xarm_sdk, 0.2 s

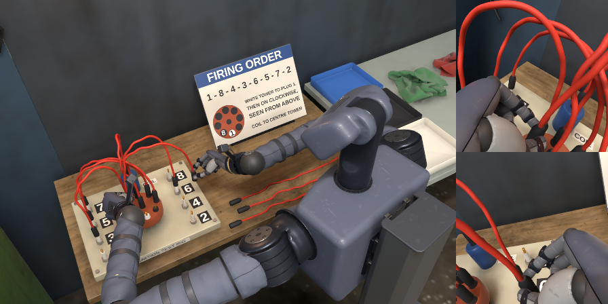R 568 93 167, 35 73 -59, 90 -43 0, 4, tips 15 33 124, 18 59 126, 7 45 62, -11 43 56, -22 42 51. L 614 316 190, 47 -60 -64, -79 -62 0, 4, tips 16 -33 124, 16 -59 126, 7 -46 62, -11 -43 55, -22 -42 50. Base. Camera -308 571 1218, 59 -41 -70, -62 -78 -6
right.set_servo_cartesian([567.6, 92.9, 167.2, -179.9, -53.8, 64.4])
right.set_gripper_position(34)
right.move_thumb(15.0, 33.2, 123.9)
right.move_index(18.1, 59.2, 125.5)
right.move_middle(6.6, 44.8, 62.1)
right.move_ring(-10.5, 42.9, 56.1)
right.move_little(-22.0, 42.2, 50.7)
left.set_servo_cartesian([614.5, 316.5, 189.7, 180.0, -50.2, -51.9])
left.set_gripper_position(36)
left.move_thumb(15.6, -33.3, 124.5)
left.move_index(15.5, -59.3, 126.0)
left.move_middle(6.6, -45.5, 62.2)
left.move_ring(-10.5, -43.4, 55.2)
left.move_little(-22.1, -42.0, 50.2)
base.move(0.0, 0.0, 0.0)

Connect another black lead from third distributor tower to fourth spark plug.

right.set_servo_cartesian([570.7, 127.3, 147.7, -180.1, -54.6, 63.8])
right.set_gripper_position(0)
right.move_thumb(21.7, 69.2, 105.4)
right.move_index(23.2, 23.6, 104.5)
right.move_middle(6.5, 44.9, 62.1)
right.move_ring(-10.3, 42.7, 56.0)
right.move_little(-21.5, 41.8, 50.9)
left.set_servo_cartesian([629.5, 324.8, 173.7, 180.4, -53.8, -48.9])
left.set_gripper_position(0)
left.move_thumb(21.6, -73.3, 103.0)
left.move_index(24.0, -20.3, 103.0)
left.move_middle(6.6, -45.5, 62.4)
left.move_ring(-10.2, -42.7, 55.2)
left.move_little(-21.5, -41.9, 50.4)
base.move(-0.1, 0.0, 0.0)
